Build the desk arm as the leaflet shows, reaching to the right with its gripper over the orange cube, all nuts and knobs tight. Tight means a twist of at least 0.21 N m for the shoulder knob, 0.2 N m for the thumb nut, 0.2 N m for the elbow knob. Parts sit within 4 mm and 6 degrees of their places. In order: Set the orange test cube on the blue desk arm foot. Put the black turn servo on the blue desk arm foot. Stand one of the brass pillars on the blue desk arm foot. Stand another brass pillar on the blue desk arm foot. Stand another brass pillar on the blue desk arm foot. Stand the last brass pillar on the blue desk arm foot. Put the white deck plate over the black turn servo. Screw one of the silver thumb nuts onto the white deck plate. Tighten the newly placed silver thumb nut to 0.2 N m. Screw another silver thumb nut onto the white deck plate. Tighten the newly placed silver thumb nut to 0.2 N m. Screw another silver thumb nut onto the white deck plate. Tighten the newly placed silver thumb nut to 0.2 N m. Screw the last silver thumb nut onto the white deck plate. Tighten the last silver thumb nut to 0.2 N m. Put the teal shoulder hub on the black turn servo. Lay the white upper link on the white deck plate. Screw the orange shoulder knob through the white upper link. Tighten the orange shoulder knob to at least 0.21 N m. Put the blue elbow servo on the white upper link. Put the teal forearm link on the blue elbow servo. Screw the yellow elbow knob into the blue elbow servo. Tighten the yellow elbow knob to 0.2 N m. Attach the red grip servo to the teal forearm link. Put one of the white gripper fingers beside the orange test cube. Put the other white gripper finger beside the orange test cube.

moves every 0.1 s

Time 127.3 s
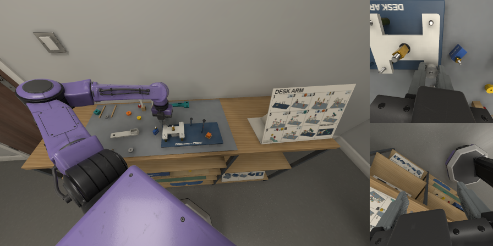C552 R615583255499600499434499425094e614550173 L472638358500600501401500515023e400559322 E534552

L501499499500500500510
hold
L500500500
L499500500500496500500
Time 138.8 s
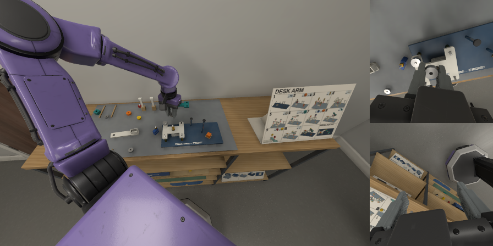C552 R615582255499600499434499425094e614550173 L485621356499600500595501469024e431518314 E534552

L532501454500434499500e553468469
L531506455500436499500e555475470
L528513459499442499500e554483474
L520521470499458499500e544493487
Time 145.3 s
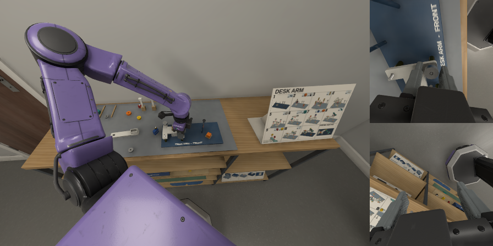C552 R615582255499600499434499425094e614550173 L496637338500600501477501403033e431530326 E534552

L500500500500430500500
L500499500500430500500
L500500500499430500500e531476483
L500499500500430500500
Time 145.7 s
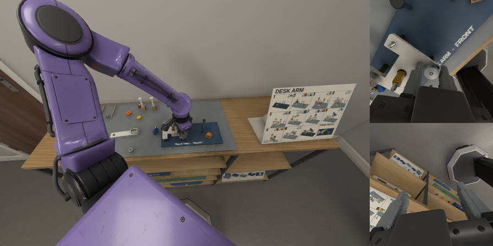C552 R615582255499600499434499425094e614550173 L497637338499600500557500418033e441520320 E534552

L500500500500430500500e531481482
L500500500500430500500
L500500500500430499500
L499500501500430500500
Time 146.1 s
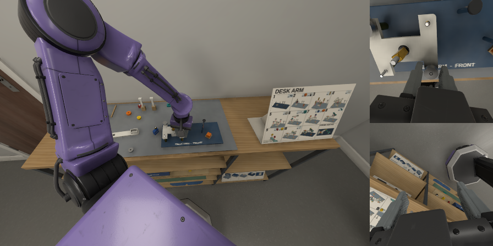C552 R615582255499600499434499425094e614550173 L497637339499600499598501479033e453514313 E534552

L499500500500431500500
L500500500500431500500e529493482
L500500500500431500500
L500499500500430499500
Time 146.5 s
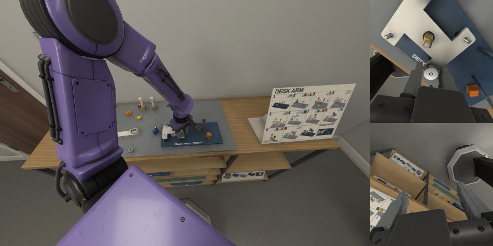C552 R615582255499600499434499425094e614550173 L497637340500600499581500559033e463511306 E534552

L499499500500430500500
L500499500500430500500
L500500500500434500500e525500485
L500500500500454500500
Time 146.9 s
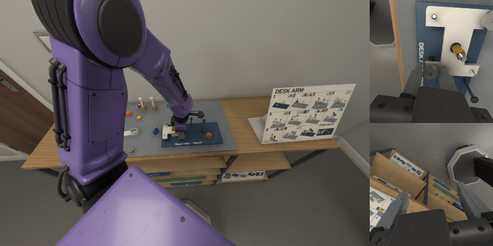C552 R615582255499600499434499425094e614550173 L496637340501600500499500600033e473511299 E534552

L500500500500477500467
hold
hold
hold
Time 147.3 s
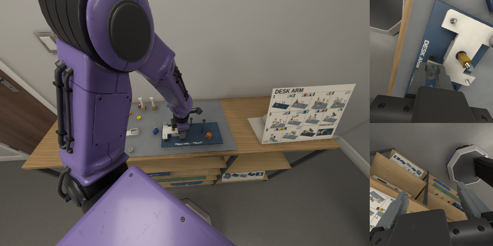C552 R615583255499600499434499425094e614550173 L496637340501600500479501598023e475511298 E534552

L500500501501504500500
L500500501501524500500
L500500501500546500500
L500500501500563500500
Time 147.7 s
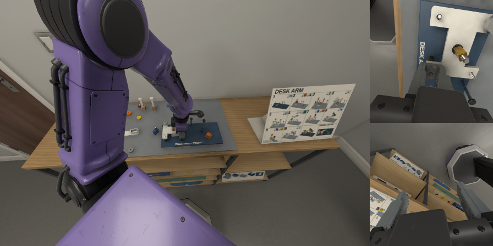C552 R615583255499600499434499425094e614550173 L496637340500600500502500600023e473511300 E534552

L500500501500569499500e470501519
L500500501500570499500
L500500500500570499500
L500500500500570500500e467506521
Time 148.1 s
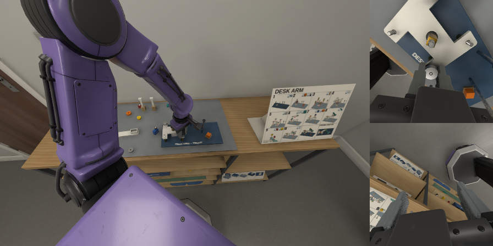C552 R615583255499600499434499425094e614550173 L497637339500600500582500557023e464511306 E534552

L500500500499570500500
L500500500499570500500
L500500500499569500500
L499500500499569500500e464516521
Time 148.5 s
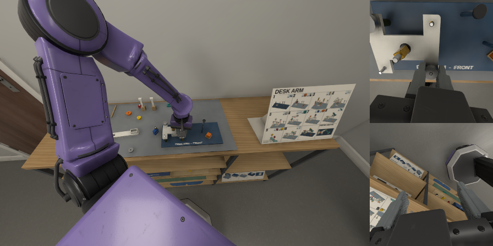C552 R615583255499600499434499425094e614550173 L497637339499600500597500476023e452514313 E534552

L499500500499570500500
L499500500499570500500e462523522
L499500500500570500500
L499500500500569500500e466526519
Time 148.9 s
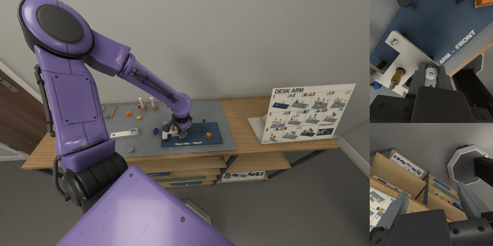C552 R615583255499600499434499425094e614550173 L497637338499600500547501412023e440521321 E534552

L499500500500570500500
L499500501500570500500
L499500501500570500500e474529514
L499500501500570500500
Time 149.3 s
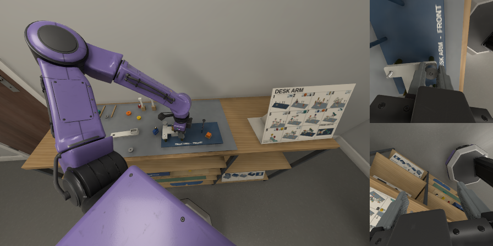C552 R615583255499600499434499425094e614550173 L496637338499600501475501403023e430530326 E534552

L499500501500570500500e478529511
L499500501500570500500
L499499501500570500500e483525508
L499499501500570500500
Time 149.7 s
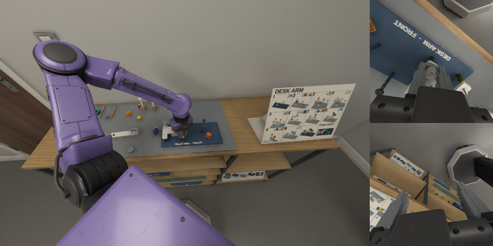C552 R615583255499600499434499425094e614550173 L495637338500600501407501464023e423539330 E534552

L499499501500570500500e487523506
L499499501500570500500
L499499501500566500500
L499499501500546500500
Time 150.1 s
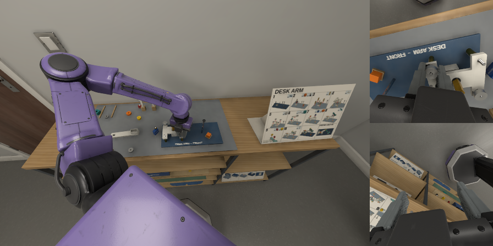C552 R615583255499600499434499425094e614550173 L495637339501600501407500536023e420547332 E534552

L500499501500524500500
hold
hold
hold
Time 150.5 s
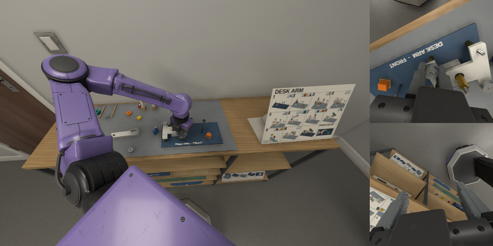C552 R615583255499600499434499425094e614550173 L495637339501600500416500555023e419548332 E534552

L500499501500499500514
L500499501500499500510
L500500500500496500500
L500500499500476500500e502497499
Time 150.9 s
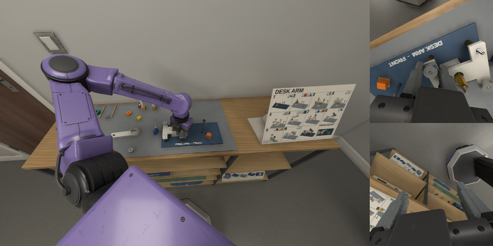C552 R615583255499600499434499425094e614550173 L495637339501600501416500554033e419548332 E534552

L500500499500454500500
L500500499500437500500
L500500500500431500500e510481496
L500500500500430500500
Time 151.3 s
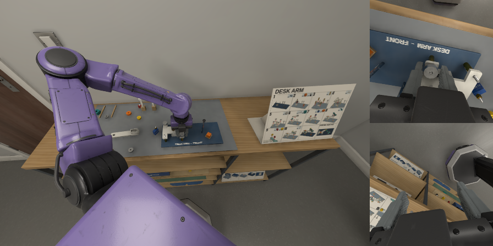C552 R615582255499600499434499425094e614550173 L495637339500600501401500483033e421543331 E534552

L500500500500430500500
L500500500500430500500e516476493
L500500500500430500500
L500499499500430500500e518476490
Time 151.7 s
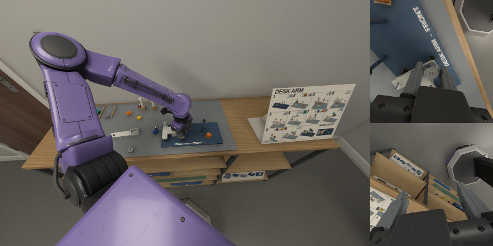C552 R615583255499600499434499425094e614550173 L496637338500600501447501415033e427535328 E534552

L499500500499430500500
L499500500499430500500
L500500501500430500500e527473486
L500499500500430500500
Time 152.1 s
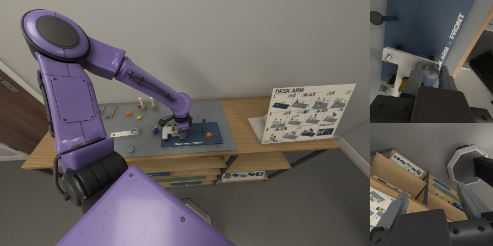C552 R615582255499600499434499425094e614550173 L496637338499600500519500402033e435526324 E534552

L500499500500430500500
L500499500500430500500e532477482
L500500500500430500500
L500500500500430500500
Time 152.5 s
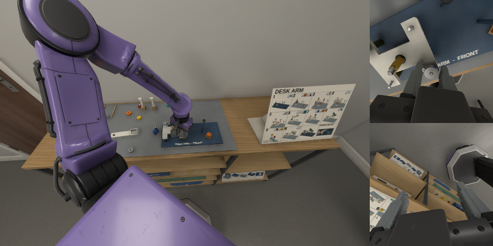C552 R615583255499600499434499425094e614550173 L497637339499600499591500458033e446518317 E534552

L500500500500430500500e533485480
L500499500500430500500
L500500500500430500500
L499500500500430500500
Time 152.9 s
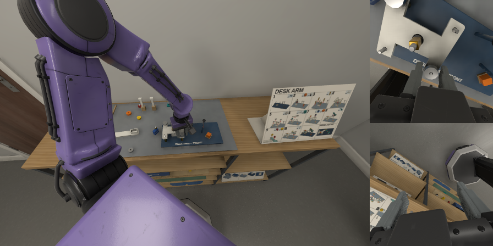C552 R615582255499600499434499425094e614550173 L497637339500600499591501541033e458512310 E534552

L500500500500431499500e529494482
L500500500500431499500
L500500500500431500500
L500500500500430500500e527499482
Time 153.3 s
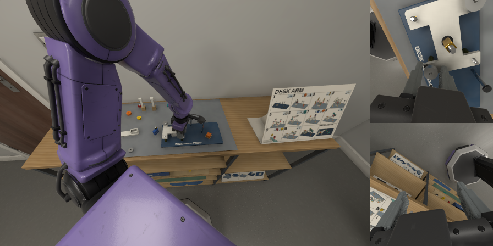C552 R615583255499600499434499425094e614550173 L496637340501600499530500595033e468511303 E534552

L500500500500434500500
L500500500500454500500
L500500500500477500467
hold
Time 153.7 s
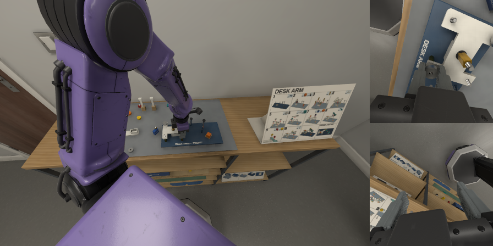C552 R615583255499600499434499425094e614550174 L496637340501600500479500598023e474511299 E534552

hold
hold
L500500501500504500500
L500500501500524500500
L500500501500546500500
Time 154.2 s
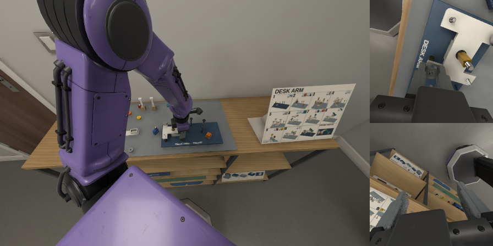C552 R615583255499600499434499425094e614550174 L496637340501600500486500599023e474511299 E534552

L500499501500563500500e473499517
L500499501500569500500
L500499501500571500500
L500499501500570499500
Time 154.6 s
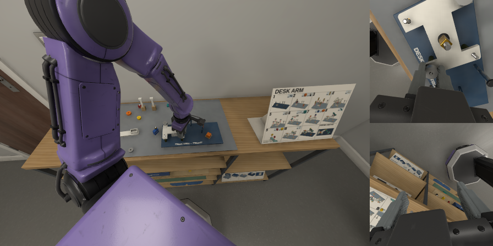C552 R615583255499600499434499425094e614550173 L496637340500600499551500586023e465511305 E534552

L500499501500570499500e466506520
L500499501500570500500
L499499501500570500500e463511522
L499499500499570500500
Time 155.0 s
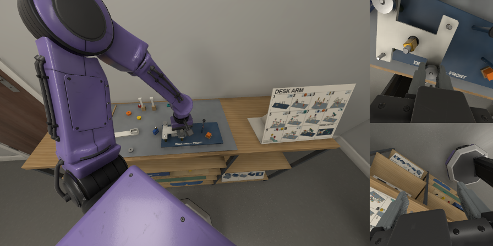C552 R615583255499600499434499425094e614550173 L497637339500600500600500508023e455513312 E534552

L499499500499570500500
L499499500499570500500e463520521
L499499500500570500500
L499499500500570500500e464525520
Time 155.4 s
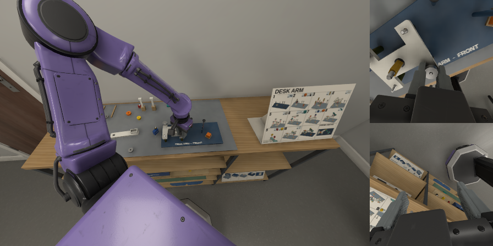C552 R615583255499600499434499425094e614550173 L497637338499600500572501430023e442519319 E534552

L499499500500570500500
L499499500500570500500e468528517
L499499500500570500500
L499499500500569500500e473529513
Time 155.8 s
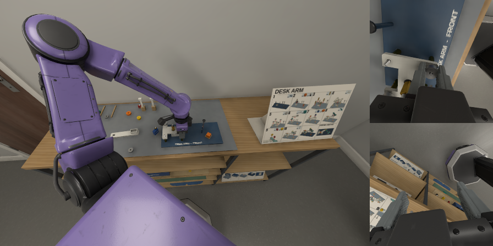C552 R615583255499600499434499425094e614550173 L496637338499600501506501400023e432529325 E534552

L499499500500569500500
L499499501500570500500e479528510
L499499501500570500500
L499499500500570500500e484524507
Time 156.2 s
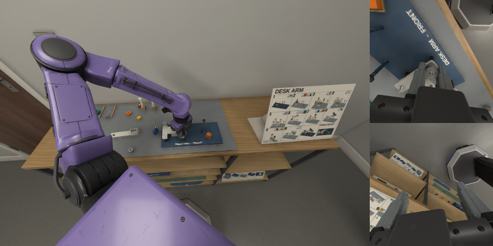C552 R615583255499600499434499425094e614550173 L495637338500600501422501437023e424538329 E534552

L499499501500570500500e486523506
L499499501500570500500
L499499501500570500500e490522505
L499499501500566500500
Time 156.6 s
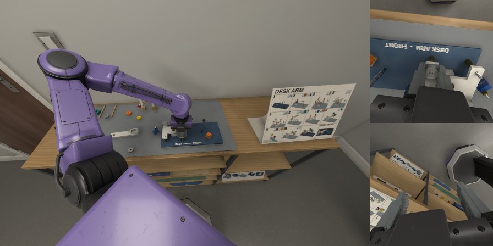C552 R615583255499600499434499425094e614550173 L495637339501600501401501516023e420545332 E534552

L499499501500547500500
hold
hold
L499499501500501500500
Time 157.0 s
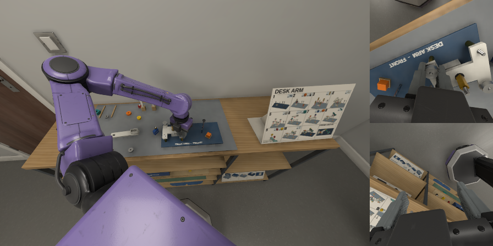C552 R615583255499600499434499425094e614550174 L495637339501600500416501554023e419549332 E534552

hold
hold
L499499501500500500515
L499499501500500500510
